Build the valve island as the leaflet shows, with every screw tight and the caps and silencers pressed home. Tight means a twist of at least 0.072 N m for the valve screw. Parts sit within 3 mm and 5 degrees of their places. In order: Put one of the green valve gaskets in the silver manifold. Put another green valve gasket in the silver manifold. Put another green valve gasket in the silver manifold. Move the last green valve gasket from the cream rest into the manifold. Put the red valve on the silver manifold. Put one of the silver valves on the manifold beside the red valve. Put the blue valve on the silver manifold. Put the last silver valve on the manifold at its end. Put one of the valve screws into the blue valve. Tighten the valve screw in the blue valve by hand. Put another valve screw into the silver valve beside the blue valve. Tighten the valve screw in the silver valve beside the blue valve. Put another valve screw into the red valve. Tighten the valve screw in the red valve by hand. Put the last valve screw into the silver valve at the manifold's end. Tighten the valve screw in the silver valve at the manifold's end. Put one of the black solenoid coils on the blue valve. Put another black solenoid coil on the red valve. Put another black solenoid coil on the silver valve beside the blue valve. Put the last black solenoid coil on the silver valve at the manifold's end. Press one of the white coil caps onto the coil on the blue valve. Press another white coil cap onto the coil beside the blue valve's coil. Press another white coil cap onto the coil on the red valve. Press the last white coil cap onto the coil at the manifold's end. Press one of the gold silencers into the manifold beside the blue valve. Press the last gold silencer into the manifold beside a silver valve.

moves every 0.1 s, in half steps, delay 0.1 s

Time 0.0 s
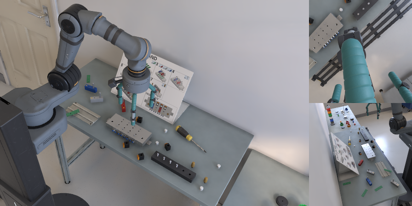C544 R499719463501600500584499446128e445635484

hold
R500504500
R500514500e500514500
R500526500e500528500
R500538500e500538500
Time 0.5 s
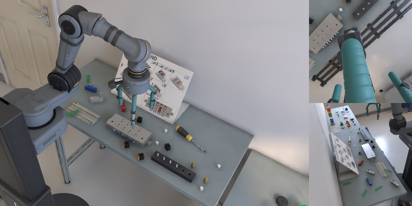C544 R499722463501600500584499446128e445638484

R500548500e500542500
R500552500e500544500
R500548500e500544500
R500544500e500542500
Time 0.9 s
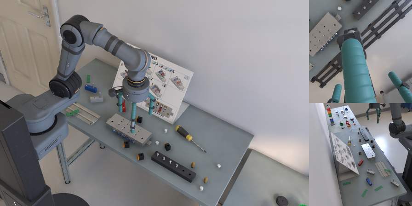C544 R499731463501600500584499446128e445645484

R500540500e500542500
R500540500e500542500
R500542500e500542500
R500542500e500542500
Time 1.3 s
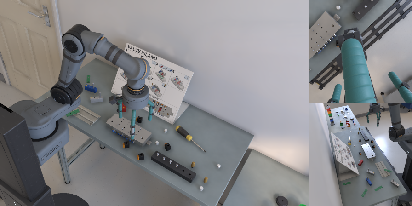C544 R499741463501600500584499446128e445654484

R500540500e500542500
R500540500e500542500
R500542500e500542500
R500540500e500542500
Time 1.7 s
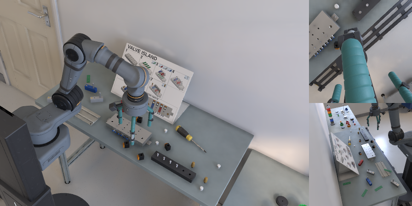C544 R499751463501600500584499446128e445666484

R500530500e497540501
R500516500e497528501
hold
hold
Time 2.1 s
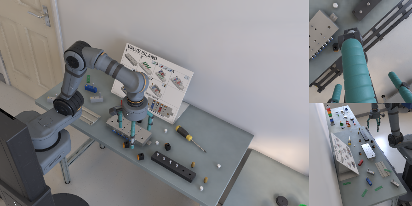C544 R499755463501600500584499446128e445671484

hold
hold
hold
B500504500
B500515500
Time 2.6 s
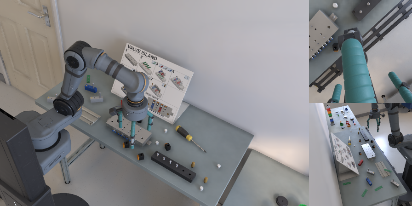C544 R499755463501600500584499446128e445671484

B500531500
B500543500
B500548500
B500544500
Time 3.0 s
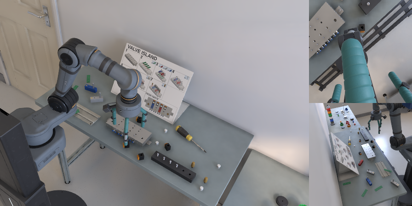C544 R490755469500600500584500446128e435671490

B500531499
B500514499
hold
hold
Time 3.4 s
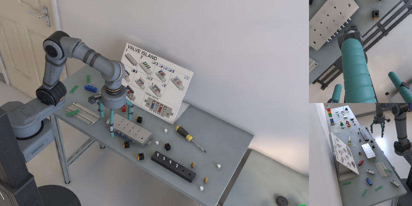C544 R477755477501600499584499446128e423671498

hold
hold
hold
hold
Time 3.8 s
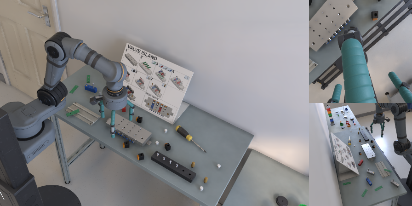C544 R478755477501600500584499446128e424671498

R492504514500500500460
R478508532500500500460
R462512556500498500460
R453516574500496500460
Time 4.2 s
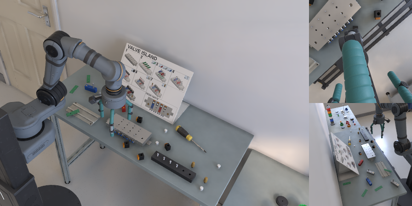C544 R476756480501600500584500446122e421671500

R446518584500496500460
R443520587500496500460
R440520588499494502460
R441520586499494502460
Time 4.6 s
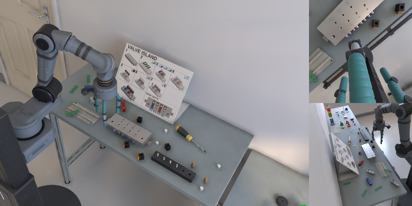C544 R465760497501600500586499448087e409669508

R443520587500494500464
R443520587502494501500
R442520589502494501500
R443520587502494501500
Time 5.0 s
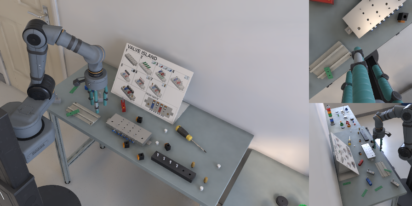C544 R451765519501600499588499453046e395669515

R443520587
R443520587502496501500
R443520587502494501500
R443520587502494501500
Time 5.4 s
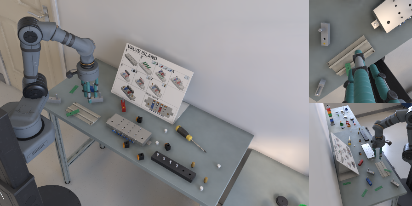C544 R440769536501600499589499455042e390669518

R442522589502494501500
R442520589502494501500
R443520587502494501500
R445520588502494501500
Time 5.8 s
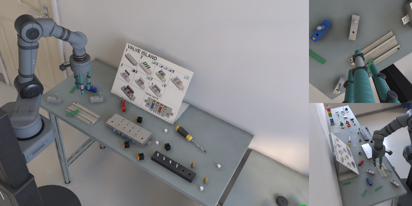C544 R427774555500600499591500459042e387670524

R445522588502494501500
R446526584
R456532571503496499500
R467536555
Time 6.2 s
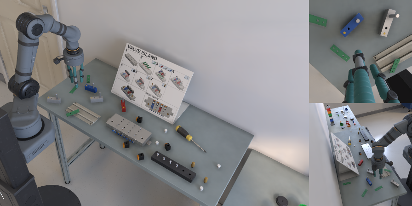C544 R413780575500600499593499463042e385674537

R482532534
R494526515
R501514503
hold
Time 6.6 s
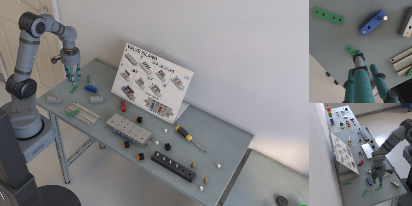C544 R409786582500600499593499464042e385677542

hold
hold
hold
hold
R502500501
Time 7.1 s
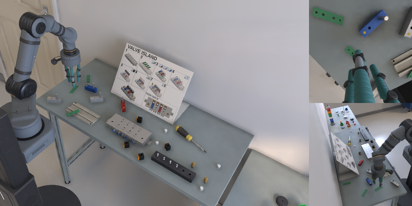C544 R410786582500600500593500464042e385677542

hold
R502500501
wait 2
R499512502500498500500
R496528505
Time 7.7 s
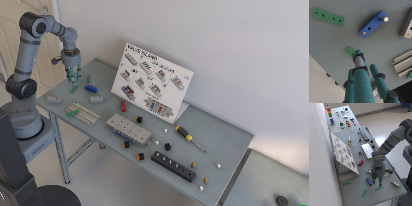C544 R410787582500600500593500464042e386677542

R495540507499496502500e504520521
R498542506
R497534503
R500522500
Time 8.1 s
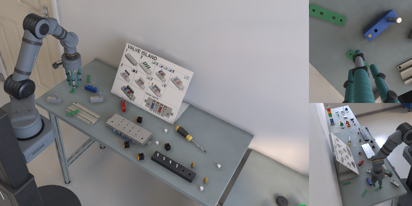C544 R409795583499600499594500466042e387681546

R500510500
hold
hold
hold
hold
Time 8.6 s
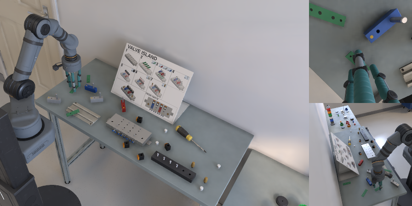C544 R409797583500600500594500466042e388682548

R500510500
R500518500
R500520500
R500514500
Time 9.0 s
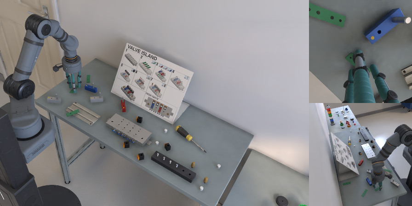C544 R409800583499600499594500466042e389683549

R498508499
hold
hold
R500506500497500501484
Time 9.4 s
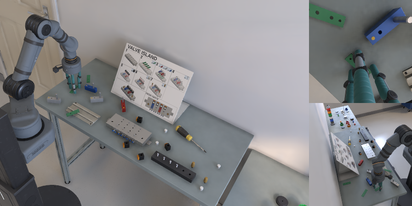C544 R409800583500600500594500466042e388683549

hold
hold
hold
hold
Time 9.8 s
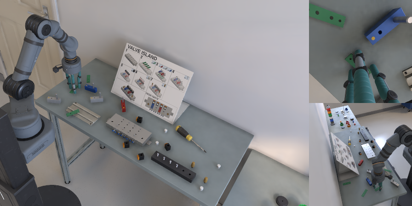C544 R409800583500600500594500466041e388683549

hold
hold
hold
hold
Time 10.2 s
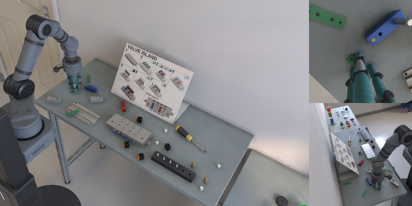C544 R410800583500600500594500466031e389683549

R497504497499500502492
hold
hold
R496504498497500501504
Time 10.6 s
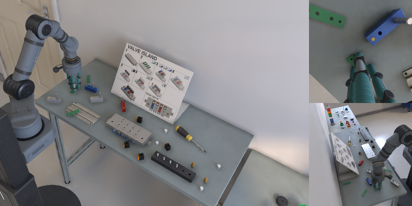C544 R409800583500600501594500466030e388683549

hold
hold
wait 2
R498488499
R499466497
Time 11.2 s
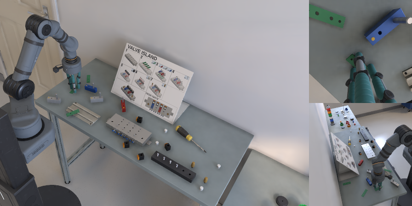C544 R409800583500600500594500466030e388683549

R509438493
R520424482500504500500
R540430465499506502500
R558446448497506501500
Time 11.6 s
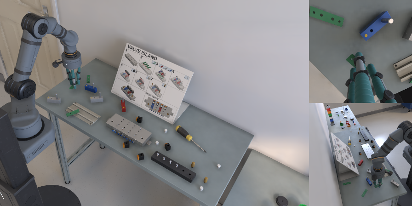C544 R412787580500600500593500464030e387676540

R570472436497506501500
R576490430498508499500
R577498428500508500500
R576500430500506500500
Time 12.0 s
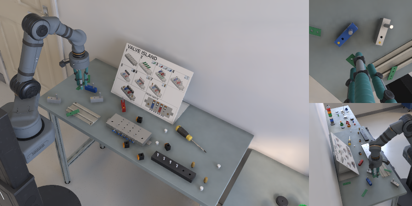C544 R425781568500600500592500460030e392674534

R576500430498506499500
R578498430498506499500
R576498430498506499500
R576500430498508499500
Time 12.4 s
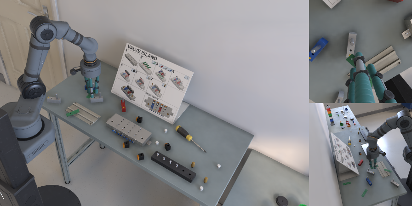C544 R442781553499600500590501456030e401673528

R576500430498508499500
R576500430500506500500
R576500430500506500500
R579500429501508498500e554512474
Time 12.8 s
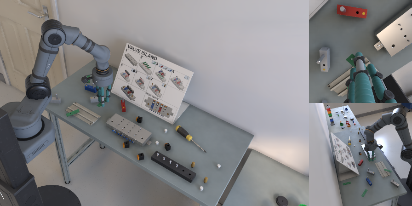C544 R461781535499600500587501451030e417674521

R578500430499506497500e553516476
R570506434499506497500
R559518444
R547528459500504500500
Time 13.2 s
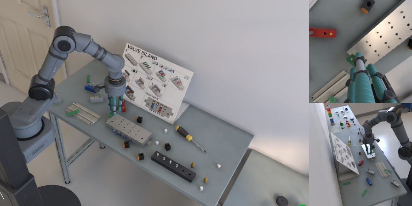C544 R475781522499600500585500447030e426677516

R526530478
R510526491499500497500
hold
R497502501
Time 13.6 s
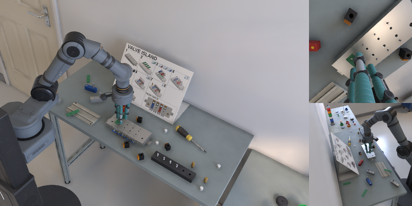C544 R482787516499600500584501446030e434680514

R499500502
hold
hold
hold
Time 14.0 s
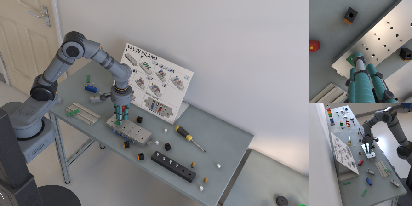C544 R482788516500600499584500446030e434680514

R501502498
R503506499
R503508499
R501510498501500498500
R500510500
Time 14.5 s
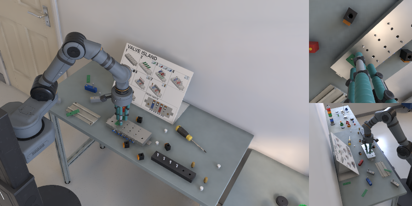C544 R482789516500600499584500446030e434681514

R500508500
R500508500
R500510500
R500510500
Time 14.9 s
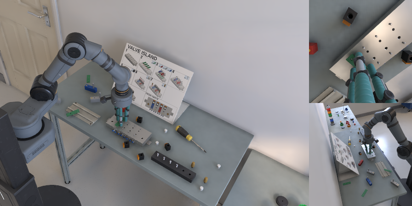C544 R482791516500600500584499446030e435681514

R500510500
R500506500
hold
hold
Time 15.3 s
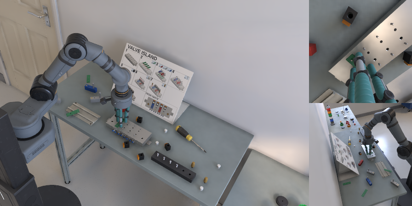C544 R482793516501600500584499446030e436682514

R500500500500500500510
R500500500500500500507
hold
hold
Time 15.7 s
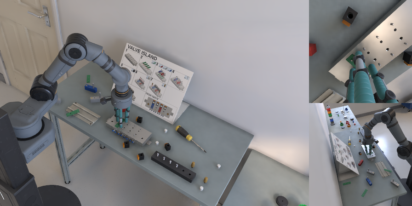C544 R482793516500600500584499446038e436682514

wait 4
R498500499
hold
hold
hold
R499482502
